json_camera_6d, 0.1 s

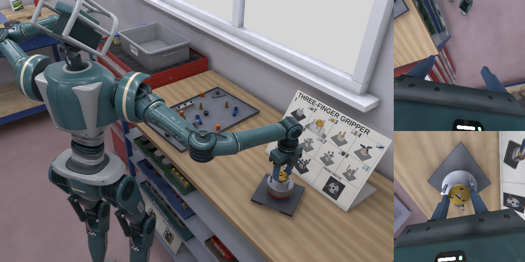R 310 157 1302, 1 80 60, 87 -31 40, 49. L -545 -316 1663, 1 80 60, -100 5 -5, 110. Base. Camera 1023, -1 -80 -60
{"right": {"position": [0.310, 0.157, 1.302], "rotation": [-0.501, -0.518, 0.693, 0.865, -0.307, 0.397], "gripper": 0.049}, "left": {"position": [-0.545, -0.316, 1.663], "rotation": [0.072, 0.599, -0.798, -0.997, 0.052, -0.051], "gripper": 0.110}, "base": [0.000, 0.000, 0.000]}

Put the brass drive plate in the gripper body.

{"right": {"position": [0.310, 0.160, 1.306], "rotation": [-0.503, -0.516, 0.693, 0.864, -0.308, 0.397], "gripper": 0.036}, "left": {"position": [-0.545, -0.317, 1.663], "rotation": [0.072, 0.599, -0.798, -0.997, 0.052, -0.051], "gripper": 0.110}, "base": [0.000, 0.000, 0.000]}
